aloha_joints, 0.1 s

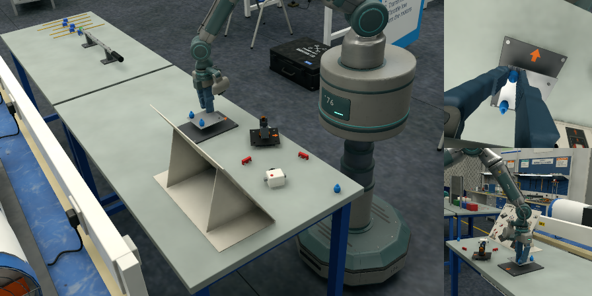R joints 31 51 95 2 35 -33, 532 -299 59, 0 3 -100, 0 100 3, 18. Torso joints 262. Base. Camera 1262 1044 915, -41 -72 -56, -83 55 -9
[0.547, 0.884, 1.652, 0.038, 0.618, -0.581, 0.20, 0.262, 0.000, 0.000, 0.000]

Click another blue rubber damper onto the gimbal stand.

[0.547, 0.884, 1.651, 0.038, 0.621, -0.582, 0.36, 0.262, 0.000, 0.000, 0.000]
